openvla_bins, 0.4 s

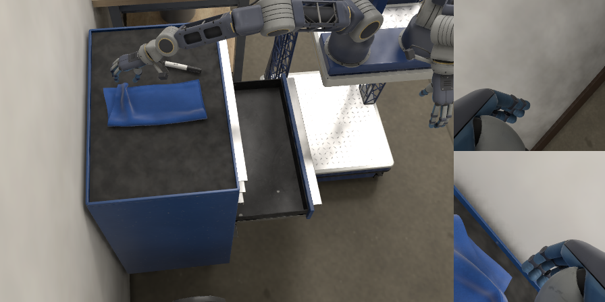R -325 -233 1561, -30 47 83, -95 -4 -32, 43, tips 13 12 104, 18 67 105, 3 67 105, -11 67 102. L 543 -114 1304, -3 46 88, -12 -88 46, 81, tips 13 10 103, 18 -89 104, 3 -89 105, -11 -90 102. Camera 1745, 3 -47 -88

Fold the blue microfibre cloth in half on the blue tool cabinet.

163 123 125 132 162 103 135 128 128 128 128 128 128 128 128 128 128 128 128 128 128 128 128 128 128 255 128 128 128 128 128 128 128 128 128 128 128 128
